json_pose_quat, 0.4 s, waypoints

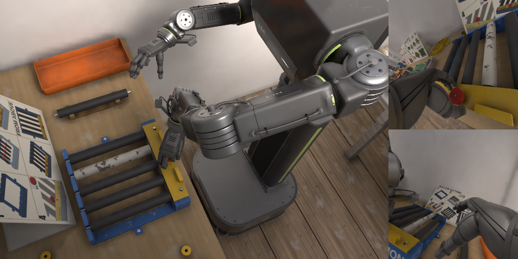R 394 -197 987, 43 51 -74, 86 2 51, 81, tips 13 -11 103, 20 89 104, 5 89 105, -8 34 56, -18 33 50. L 420 29 878, 0 0 -100, -70 -71 0, 45, tips 13 -10 105, 20 -67 105, 5 -67 105, -8 -35 51, -19 -34 45. Base. Camera 601 460 1905, -25 -41 -88, -91 41 7
{"right": {"position": [0.394, -0.197, 0.987], "rotation": [0.001, 0.601, 0.715, 0.358], "gripper": 0.081, "thumb": [0.013, -0.011, 0.103], "index": [0.020, 0.089, 0.104], "middle": [0.005, 0.089, 0.105], "ring": [-0.008, 0.034, 0.056], "little": [-0.018, 0.033, 0.050]}, "left": {"position": [0.420, 0.029, 0.878], "rotation": [0.002, -0.926, 0.378, 0.002], "gripper": 0.045, "thumb": [0.013, -0.010, 0.105], "index": [0.020, -0.067, 0.105], "middle": [0.005, -0.067, 0.105], "ring": [-0.008, -0.035, 0.051], "little": [-0.019, -0.034, 0.045]}, "base": [0.000, 0.000, 0.000]}

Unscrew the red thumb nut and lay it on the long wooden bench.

{"right": {"thumb": [0.013, -0.010, 0.103], "middle": [0.005, 0.090, 0.105], "ring": [-0.008, 0.034, 0.055]}, "left": {"position": [0.421, 0.029, 0.879], "rotation": [0.002, -0.897, 0.442, 0.002], "gripper": 0.044, "thumb": [0.013, -0.011, 0.105], "middle": [0.005, -0.068, 0.106], "ring": [-0.008, -0.034, 0.055], "little": [-0.018, -0.033, 0.048]}}
